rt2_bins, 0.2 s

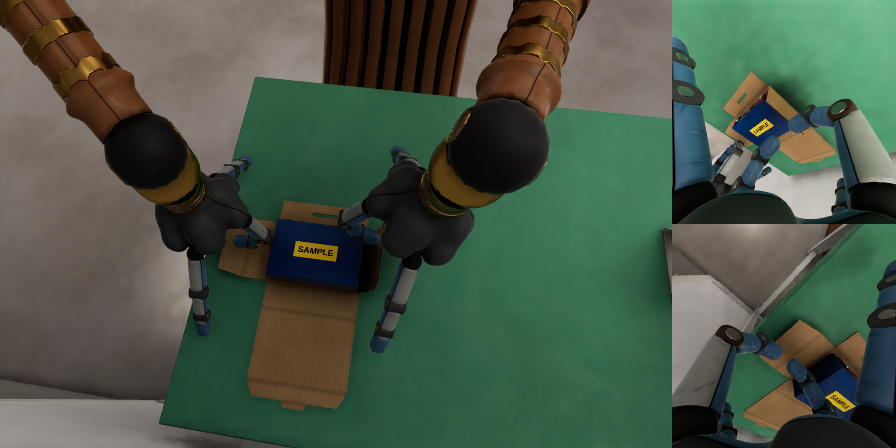R 620 -224 30, 0 5 -100, -1 100 5, 17, tips 0 -17 161, 146 0 157, 0 19 162, -146 0 157. L 613 31 109, 0 -27 -96, -1 96 -27, 24, tips 0 22 163, 144 0 159, 0 -22 163, -146 0 157. Base. Camera 833 13 708, -37 -9 -93, -15 99 -3

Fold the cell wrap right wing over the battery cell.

0 128 124 122 146 128 129 231 128 127 129 128 128 128 128 128 128 128 128 128 128 128 128 128 128 128 223 128 128 128 128 128 128 128 128 128 128 128 128 128 128 128
